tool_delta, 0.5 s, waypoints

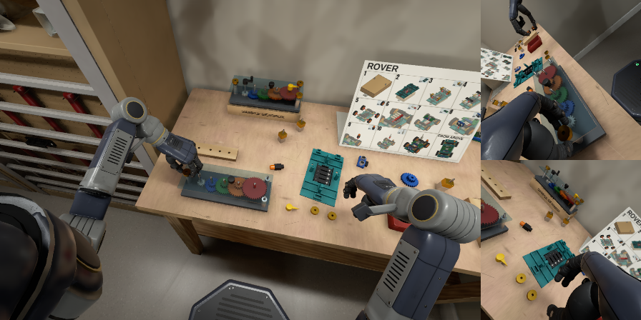R 291 541 240, 0 100 0, -5 0 100, 36, tips 15 21 124, 24 72 126, 6 72 125, -10 40 66, -21 39 59. L -168 602 376, 0 100 0, -98 0 21, 23, tips 15 -27 124, 24 -65 125, 6 -66 125, -10 -41 66, -21 -39 59. Base. Head 12 55. Camera 685, 0 82 57, 100 0 0

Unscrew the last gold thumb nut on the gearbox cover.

R499500500t500499500i500500500m501500500r500500500l500500500 L500499499500500500480t502479494i498509497m500510496r500500496l501500497 B500500500 E500500
